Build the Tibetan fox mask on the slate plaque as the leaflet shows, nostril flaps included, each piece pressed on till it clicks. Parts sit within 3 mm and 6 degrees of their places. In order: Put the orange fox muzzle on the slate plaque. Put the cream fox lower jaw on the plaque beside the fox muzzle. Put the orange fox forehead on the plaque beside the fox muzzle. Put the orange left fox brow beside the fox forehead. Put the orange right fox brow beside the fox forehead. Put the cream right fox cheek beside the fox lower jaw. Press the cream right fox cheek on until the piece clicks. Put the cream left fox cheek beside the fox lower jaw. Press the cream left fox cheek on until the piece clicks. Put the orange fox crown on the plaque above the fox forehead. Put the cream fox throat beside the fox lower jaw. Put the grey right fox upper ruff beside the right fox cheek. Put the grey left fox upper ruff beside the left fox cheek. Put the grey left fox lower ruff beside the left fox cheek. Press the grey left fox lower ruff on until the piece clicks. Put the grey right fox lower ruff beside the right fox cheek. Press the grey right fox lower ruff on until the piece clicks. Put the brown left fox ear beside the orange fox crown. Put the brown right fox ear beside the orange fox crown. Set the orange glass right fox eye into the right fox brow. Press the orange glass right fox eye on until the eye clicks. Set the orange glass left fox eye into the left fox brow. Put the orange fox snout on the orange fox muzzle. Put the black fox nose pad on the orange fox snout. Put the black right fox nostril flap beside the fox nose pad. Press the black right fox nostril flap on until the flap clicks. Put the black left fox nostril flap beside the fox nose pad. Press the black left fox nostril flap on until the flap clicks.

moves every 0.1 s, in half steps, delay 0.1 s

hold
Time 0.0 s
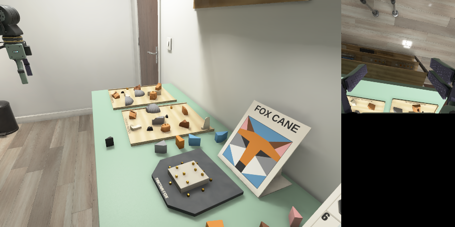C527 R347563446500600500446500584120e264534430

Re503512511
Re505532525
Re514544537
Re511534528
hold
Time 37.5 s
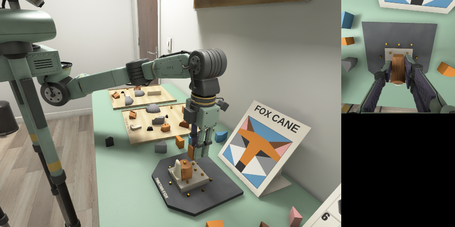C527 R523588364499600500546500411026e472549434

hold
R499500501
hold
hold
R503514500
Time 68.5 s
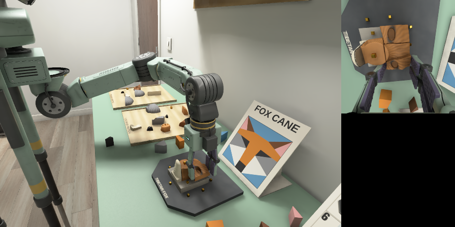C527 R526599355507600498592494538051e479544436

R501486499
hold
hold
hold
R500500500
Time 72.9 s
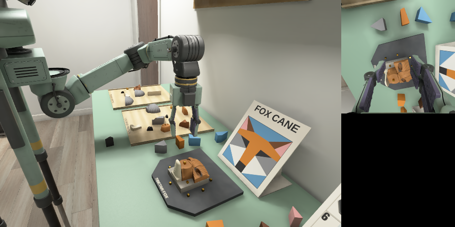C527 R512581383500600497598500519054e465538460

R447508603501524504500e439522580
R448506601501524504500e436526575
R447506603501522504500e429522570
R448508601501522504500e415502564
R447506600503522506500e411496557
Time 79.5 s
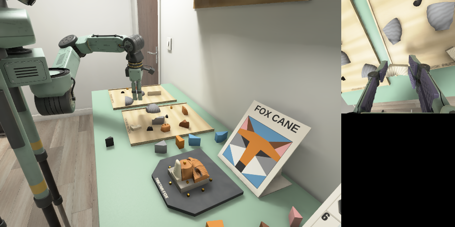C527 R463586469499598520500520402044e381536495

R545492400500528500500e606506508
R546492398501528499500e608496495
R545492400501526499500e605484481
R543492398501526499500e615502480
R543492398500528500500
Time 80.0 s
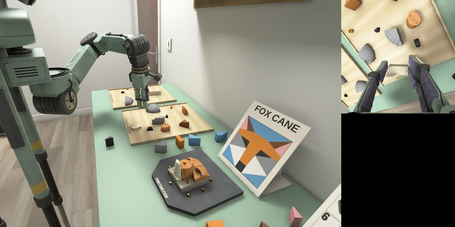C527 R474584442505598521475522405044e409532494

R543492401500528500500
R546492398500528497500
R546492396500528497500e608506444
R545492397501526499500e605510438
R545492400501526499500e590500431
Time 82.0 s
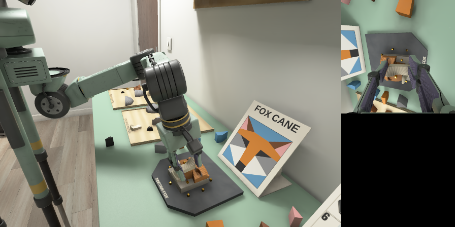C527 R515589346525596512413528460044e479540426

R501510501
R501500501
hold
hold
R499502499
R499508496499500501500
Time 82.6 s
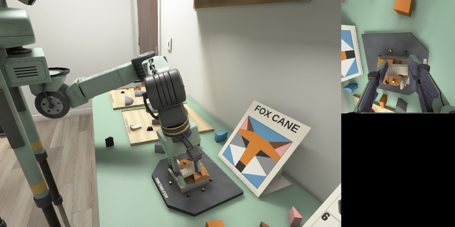C527 R515592347525596512413528460044e480542427

R500518497
R500524500
R500528500
R500528500
R500520503e500502503
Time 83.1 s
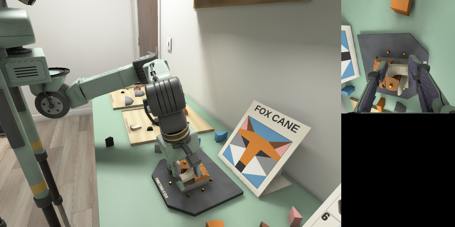C527 R515596346524596511413527459044e480545427

R500510503
R500506503
R500506500
R500504500
R500504500
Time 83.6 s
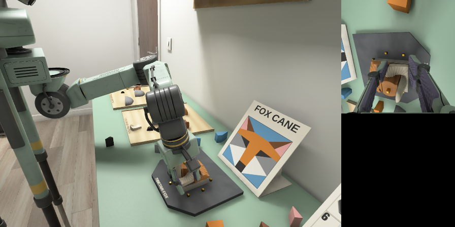C527 R515600347524596511413527459044e481545428

hold
hold
hold
R500500500500500500514
R500500500500500500507
hold
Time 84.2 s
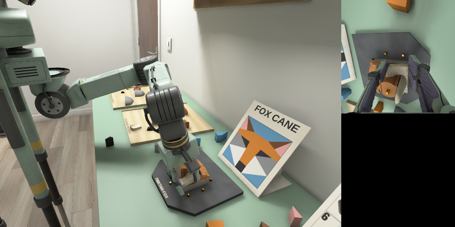C527 R515600347524596511413527459046e481546428

hold
R500498500
R500496500500502500500
R500494500
R497494500
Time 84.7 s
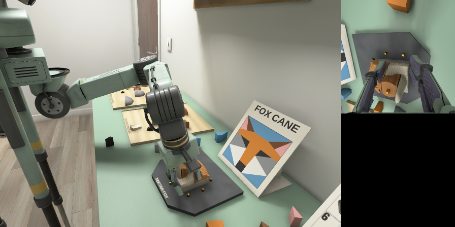C527 R515600347524596511412527460052e481546428

R490496499
R477498497
R475500497
R477504497
R486508500
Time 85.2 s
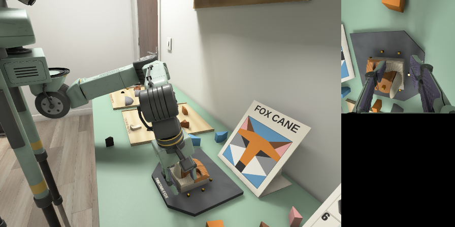C527 R511599346525596511412527460052e480545428

R494510500
R499510501
R500512500
R500512500501500501500
hold
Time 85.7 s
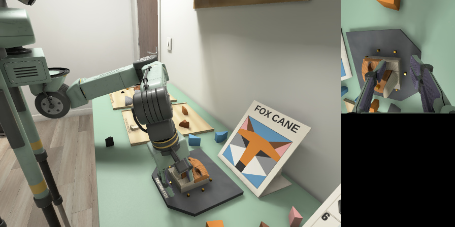C527 R509601346525596511413528460052e481546428

hold
R500484500
R500458503e491476503
R499430507499492501500e487462501
R493418516499482501500e484458501
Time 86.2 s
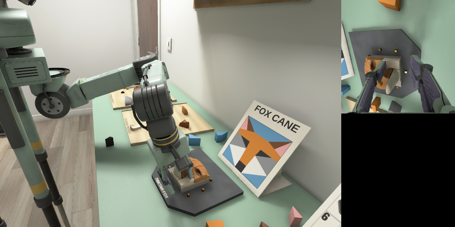C527 R509597346525596512412528461052e480543428

R484430530499466501500
R478456544499452501503
R474478556499438501500e484478527
R468492562500430503500e481480535
R467502563500428503500e481484541
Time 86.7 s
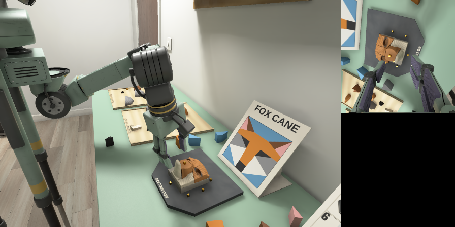C527 R505582355519597518431526432055e476535432

R468506565497428503500e481488547
R467508566497428503500e477488551
R467508566499428501500e473488552
R467508563499428501500e470490555
R467508563499426501500e464488558
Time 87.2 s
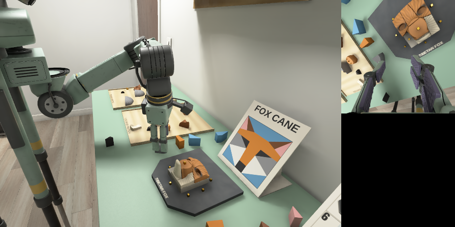C527 R495583374502597523494523403055e468530448

R467508563497426500500e468506562
R468508562497428500500e471520568
R468508565497428500500e461512569
R467508563499428501500e447496566
R467506561499430499500e449508565
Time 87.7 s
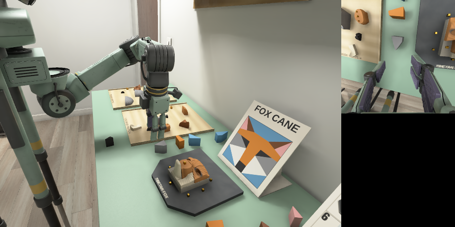C527 R488585390489598517551520416055e460532462

R468506562499428499500e447522569
R470508563499428499500
R468508565500426500500
R467506563500428500500e423510559
R468506562500430497500e425522557
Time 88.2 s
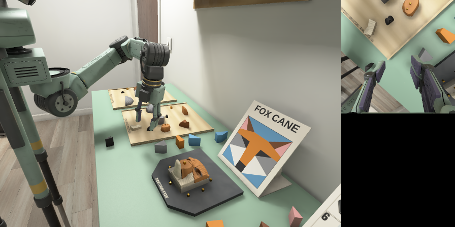C527 R479587406483598506592518466055e443534480

R470508563500428497500e416516552
R470508563501428499500e406500542
R468512562501428499500e398492533
R470516561501430499500e406512533
R474526556501436499500e423538533
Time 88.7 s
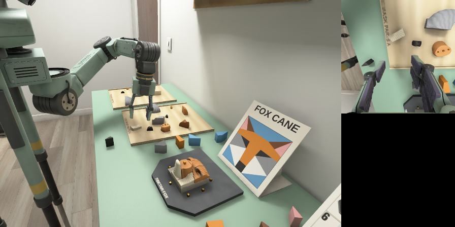C527 R471589423485599495594515530055e419536493

R477538548501446499500
R484542530503468500500
R493538513501486501500
R500524503
hold
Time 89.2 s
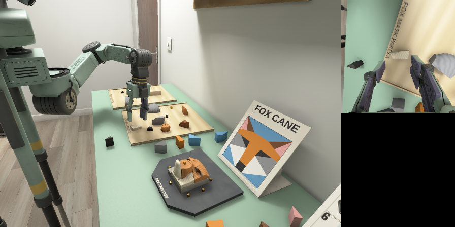C527 R466598433489599491575514565055e405544499

hold
hold
R490502504510502487500
R483506508519504476500
R484520507516504482500e469490500
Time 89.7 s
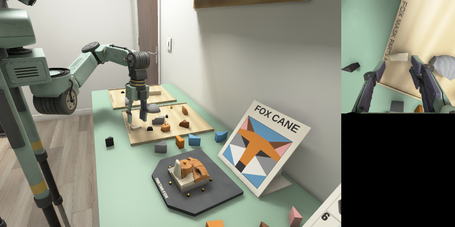C527 R465600434495600496576507565055e404544499

R494534503e489500503
R501542501
R501538499
R500524500
R500510500
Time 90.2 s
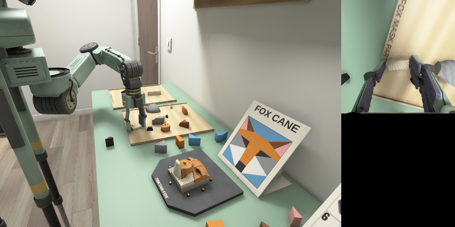C527 R463609434500600500577500564055e401544499

hold
hold
R500500500500500500484
hold
hold
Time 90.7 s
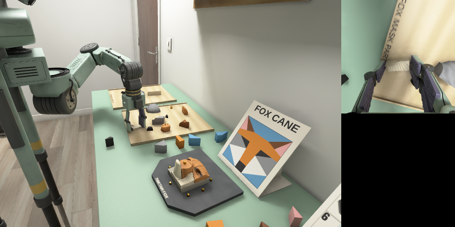C527 R463609435500600500577500564051e401545500

hold
hold
hold
hold
hold
R500476500
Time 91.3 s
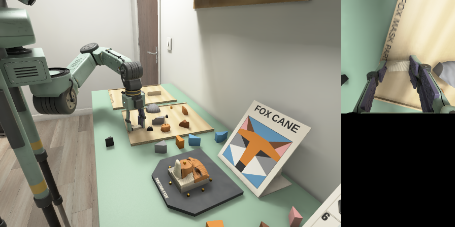C527 R463609435500600500577500564047e401545500

R499452501
R497442503
R493448507e484480493
R487470513e473490498
R481494518500498500500e467504501
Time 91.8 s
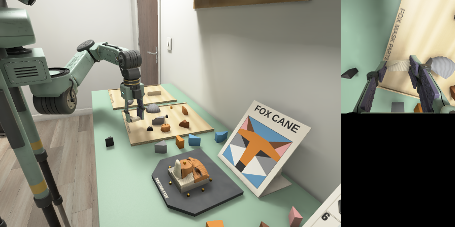C527 R462598436500600501577499564047e398542499

R487526513e480516506
R496548504e496520507
R500552500e506518506
R500542500e504514504
R499526499
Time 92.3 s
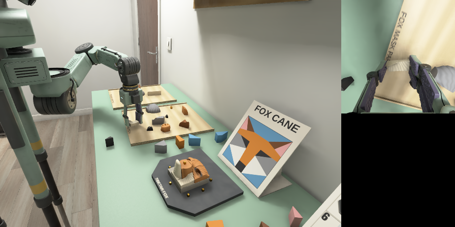C527 R460607438500600500576500565047e395545500

R499512499
R500504500
R501502501
hold
R500500500
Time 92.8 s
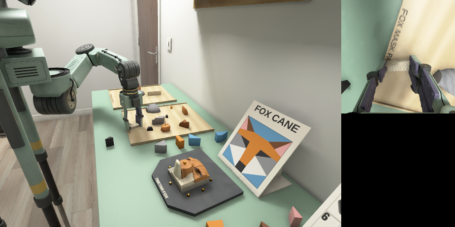C527 R460609438500600500576500565047e395547500

hold
hold
R500500500500500500514
R500500500500500500506
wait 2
R500496500
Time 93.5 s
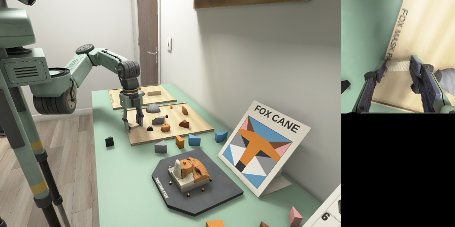C527 R460609438500600500576500565053e395547500

R500480500
R500462500
R501450499499500501504
R504448496496500504500
R511462494490498513500e518484496
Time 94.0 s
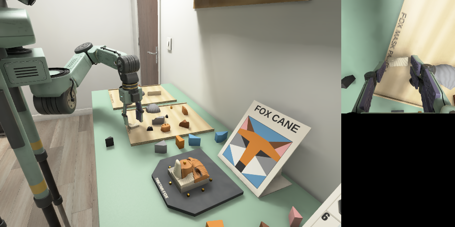C527 R460602438500600500576500565053e394544500

R517480492486494517500e531494497
R514504492489496514497e527504502
R507518493493498507500e517512503
R503516497
R500506500
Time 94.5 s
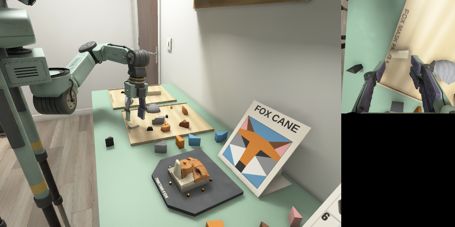C527 R463599436490599491574514566054e400544499

hold
hold
hold
hold
R501516501
R501532501
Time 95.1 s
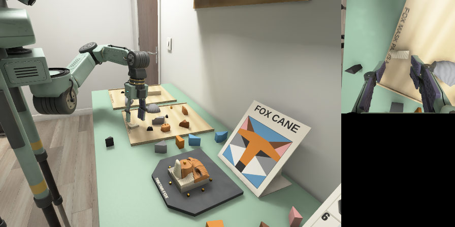C527 R463600436490599491574514566054e400544499

R499538501
R500534500
R500524500
hold
hold
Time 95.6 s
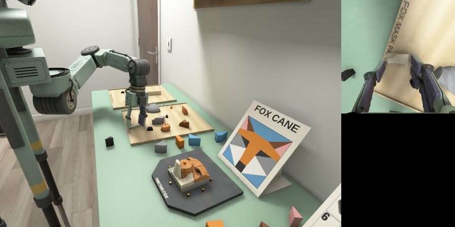C527 R463608436490599491574514566054e401549501

R500500500500500500482
hold
hold
hold
hold
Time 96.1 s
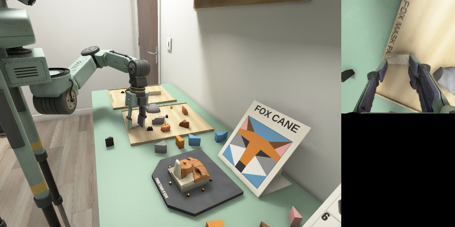C527 R463608436490599490574514566045e401549501

hold
hold
hold
R500476500e497482494
R501450499500502500500
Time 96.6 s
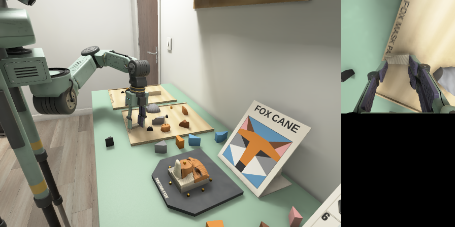C527 R463608436490599490574514566045e401549501

R504438490500514500500
R510440479500530503500
R520452466499548504500e567484488
R526464455499562504500e588492484
R530478451500568503500e593498481
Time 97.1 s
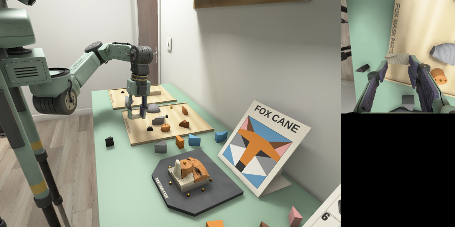C527 R466593431486599493588515544045e408543498

R530484451500570503500e594502475
R530488451500572503500e594506470
R529490449500572503500e591510467
R529490449500572503500e584502460
R529490452500570503500e564476454
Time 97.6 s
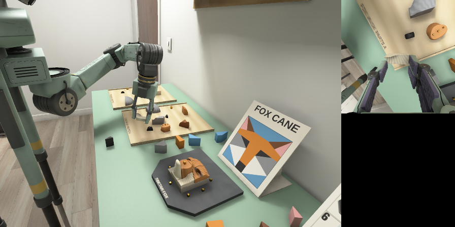C527 R474589417482598504597518481045e434544490

R530488451500570503500e561474451
R531488449501570501500e565490450
R531490449501572501500e567504448
R530490451501572501500e554488447
R529490452501570501500e539472448
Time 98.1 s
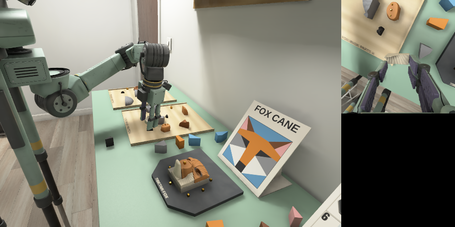C527 R482586404486598516564521426045e452541477

R530488451503572500500e540482447
R530490451503570500500e544502451
R531488449500572500500e544510451
R531490449501572499500e530492454
R531490449501572499500e517476455
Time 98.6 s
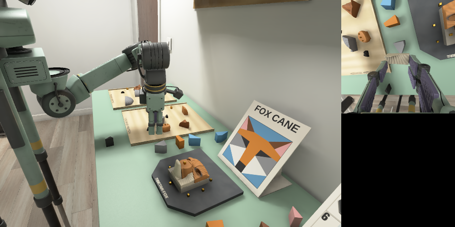C527 R490583391498597523506523403045e463538463

R530488451504570499500e519484459
R531488449501572499500e524502462
R531492449501572499500e526512466
R531494449501572499500e523514469
R530500451503570497500e520518475
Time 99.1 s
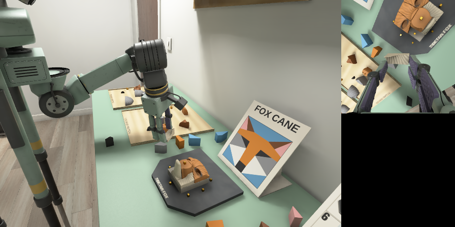C527 R499581377514597521445525420045e469537452

R527510454501564496500e517520480
R521526462500552497500e516526487
R514538475499536499500e513528496
R509544486499520499500e510528501
R504540496500508500500e506520506
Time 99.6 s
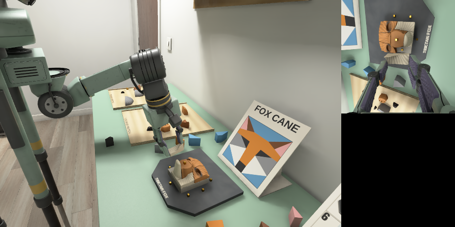C527 R504586368524596513416527454045e474542447

R500526500
hold
hold
hold
R500514500500498500500
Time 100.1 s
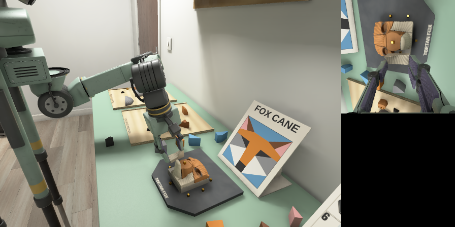C527 R504591367524596513415527455045e475545448

R500530500
R499538499
R500534500499500499500
R501524499
R501512499
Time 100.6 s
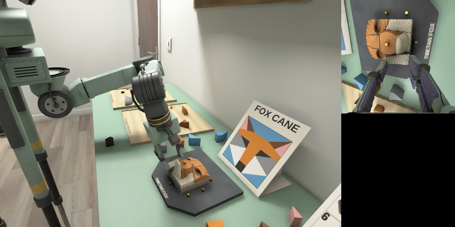C527 R504599367524596513415528454045e476549448

R501506499
R501506499
hold
R500504500
hold
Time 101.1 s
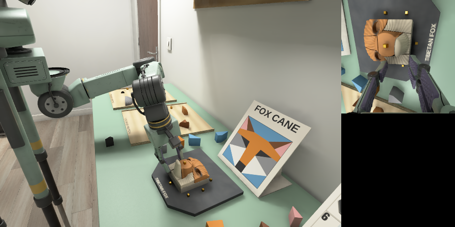C527 R505600367525596513415528454045e476550448

hold
R500500500
hold
R500500500500500500514
R500500500500500500507
hold
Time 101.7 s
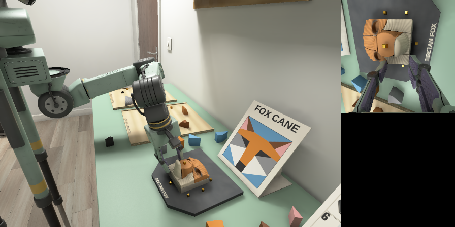C527 R505600367525596513415528454051e476550448

hold
hold
R500496500
R500494500500498500500
R499494499
R496496496
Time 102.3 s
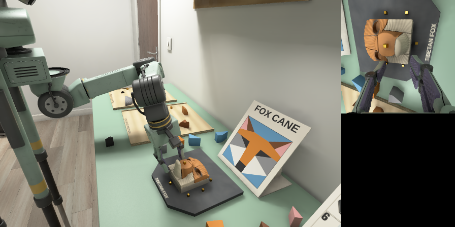C527 R505600367525596513416528454052e476550448

R489498489
R482500481e503492489
R483502483
R487506487
R493508493
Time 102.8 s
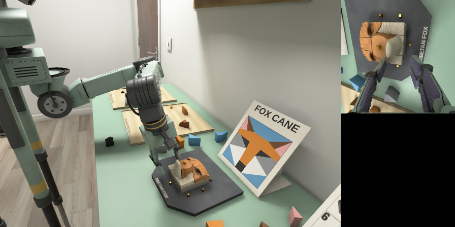C527 R502599364525596513416528454052e477549445

R499510499
R500510500
R500512500
hold
hold
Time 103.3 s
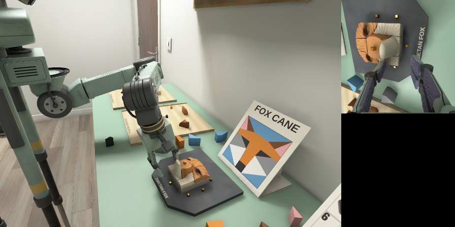C527 R501601363525596513416529453053e477549445

R500486500
R500460503
R504440513497496503500e489474508
R505438528497490503503e483470517
R511452557499478504500e477478537
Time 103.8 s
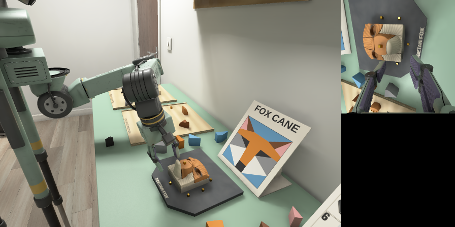C527 R501594364524596513416528453052e476546445

R515472581497466506500e471492554
R519488599497460506500e463496568
R519496608494458506500e446476573
R520500612494456506500e442478575
R519502610496456504500e449496565
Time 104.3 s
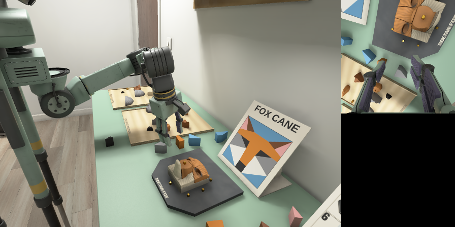C527 R505586386516598515433522429055e466542461

R520504612494454506500e452510562
R520502612493454504500e452510556
R520500609494456503500
R520502609494456503500
R520502609494458503500
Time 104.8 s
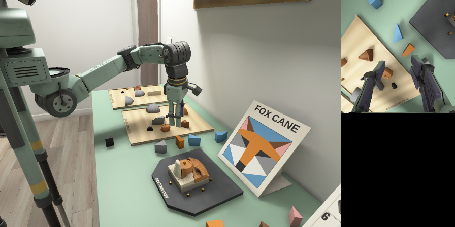C527 R511587418505599513471514405055e450544480

R520502609493456501500e459510535
R519502608494456500500e457504531
R522500610494456500500e460506528
R522500608493458499500e469508522
R522502608493456499500e472508520
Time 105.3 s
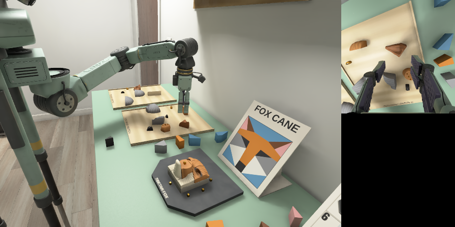C527 R516587445499600507507508401055e442547487

R520506609494456497500e477510517
R521510606494458497500e483512514
R518522589496464499500e486516511
R514534571497470497500
R508540542500482497500
